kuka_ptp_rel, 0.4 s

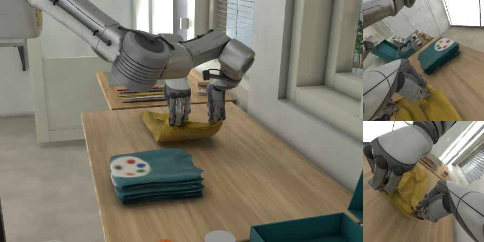R joints 41 45 -46 93 88 -65 -51, 612 -178 101, 0 1 -100, 1 100 1, 0, tips 17 40 135, 28 53 135, 6 56 136, -11 51 131. L joints 42 11 -62 98 51 -63 -13, 486 -174 101, 0 -5 -100, 0 100 -5, 0, tips 16 -39 135, 24 -53 135, 8 -55 137, -11 -51 132. Torso joints 826. Base. Camera 162 -1369 532, 26 91 -33, 96 -27 1

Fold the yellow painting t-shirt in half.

R: PTP_REL {A1 1.90, A2 -0.32, A3 -1.04, A4 2.64, A5 -2.21, A6 -1.18, A7 5.03}
L: PTP_REL {A1 -0.43, A2 2.70, A3 1.62, A4 4.25, A5 1.52, A6 -0.92, A7 0.35}
